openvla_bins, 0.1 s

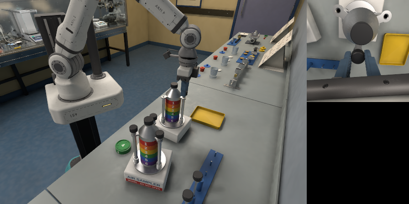R 130 -44 736, 0 83 56, 40 -51 76, 25. Base. Camera 613, 0 -83 -56

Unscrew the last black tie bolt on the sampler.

128 127 127 128 138 135 92 128 128 128
